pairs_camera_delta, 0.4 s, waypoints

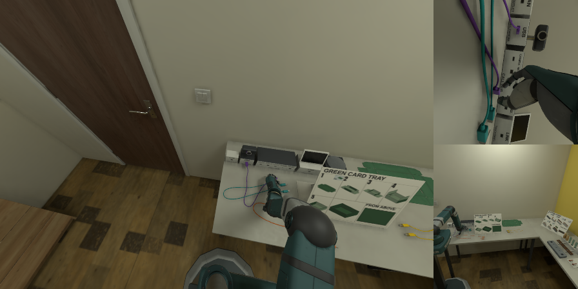R 359 218 888, 71 5 70, -36 -83 42, 7, tips 15 39 124, 21 82 125, 5 41 64. Base. Head 100 54. Camera 877, 0 -59 -81

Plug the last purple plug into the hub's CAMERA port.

position x=-2 y=+8 z=+11 rotation rx=-0.1 ry=+0.0 rz=+0.0 grip=-1 thumb thumb_x=+0 thumb_y=+0 thumb_z=+0 index index_x=+0 index_y=+0 index_z=+0 middle middle_x=+0 middle_y=+0 middle_z=+0 | base forward=+0 left=+0 turn_left=+0.0
